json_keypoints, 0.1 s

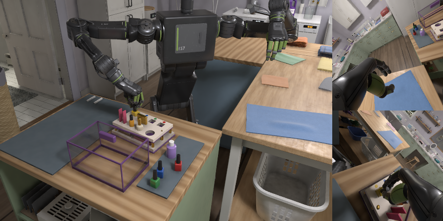R 312 -331 114, 0 2 -100, 34 94 2, 6, tips 16 34 124, 24 55 126, 6 56 126, -10 43 56, -22 41 51. L 400 249 325, 1 0 -100, -91 42 -1, 32, tips 15 -23 124, 24 -70 125, 7 -70 125, -10 -41 66, -21 -39 60. Base. Camera 1366 -479 698, -83 23 -50, 26 96 1
{"right": {"points": [312.7, -334.2, 233.6, 307.7, -343.7, 113.4, 316.8, -318.9, 113.9], "thumb": [15.5, 34.3, 124.1], "index": [24.0, 55.4, 125.7], "middle": [6.3, 56.0, 125.7], "ring": [-10.0, 43.2, 56.5], "little": [-21.7, 41.3, 51.2]}, "left": {"points": [399.0, 249.4, 444.5, 376.2, 260.3, 324.4, 423.5, 238.2, 324.7], "thumb": [15.3, -23.2, 123.9], "index": [24.1, -70.4, 125.2], "middle": [6.6, -70.4, 125.2], "ring": [-10.4, -40.6, 66.3], "little": [-21.5, -38.7, 60.0]}, "base": [0.0, 0.0, 0.000]}

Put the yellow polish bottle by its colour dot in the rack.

{"right": {"points": [312.6, -334.0, 233.7, 307.0, -345.5, 113.4, 317.5, -317.1, 114.0], "thumb": [15.5, 31.3, 124.1], "index": [24.0, 58.4, 125.6], "middle": [6.9, 59.1, 125.8], "ring": [-10.4, 42.7, 56.5], "little": [-21.4, 41.3, 51.1]}, "left": {"points": [399.1, 249.4, 444.5, 376.2, 260.1, 324.4, 423.5, 238.1, 324.7], "thumb": [15.4, -23.2, 123.8], "index": [24.0, -69.8, 125.1], "middle": [6.5, -69.6, 125.2], "ring": [-10.4, -40.7, 65.9], "little": [-21.3, -38.7, 60.0]}, "base": [-0.2, -0.1, 0.000]}
